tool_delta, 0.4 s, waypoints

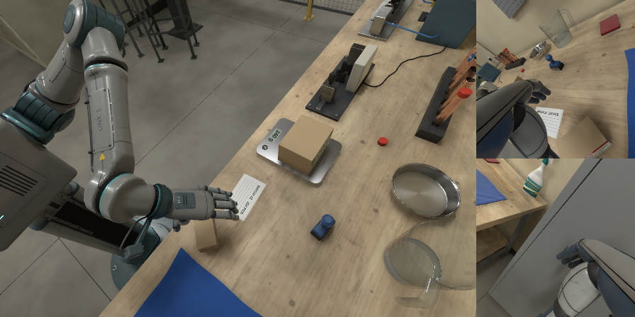R -587 425 -396, 0 100 0, 88 0 -47, 93, tips 15 -10 122, 21 103 119, 4 105 123, -13 105 119, -28 101 98. L -132 524 161, 1 100 2, -98 1 -18, 93, tips 15 23 115, 21 -116 111, 4 -118 115, -12 -119 111, -29 -113 89. Camera 621, -9 84 53, 99 11 0

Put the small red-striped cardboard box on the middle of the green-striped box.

R500500500500500500500 L507517515498502494500t500500500m500500500r500500500l500500500
